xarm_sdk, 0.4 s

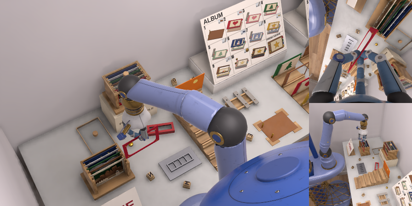R 450 51 274, -6 -4 -100, 99 -13 -6, 0, tips 0 -9 147, 6 4 145, -6 4 145. Base. Camera -142 461 1424, 47 -37 -80, -63 -78 0
arm.set_servo_cartesian([449.8, 51.5, 274.5, -176.6, 2.8, 82.9])
arm.set_gripper_position(0)
arm.move_thumb(0.0, -8.8, 146.7)
arm.move_index(5.8, 3.5, 145.5)
arm.move_middle(-6.1, 3.6, 145.4)
base.move(0.0, 0.0, 0.0)

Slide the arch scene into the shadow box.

arm.set_servo_cartesian([473.4, 142.9, 274.3, -176.5, 3.1, 83.1])
arm.move_thumb(0.0, 4.5, 139.5)
arm.move_index(-8.1, -4.7, 135.5)
arm.move_middle(7.7, -4.6, 135.5)
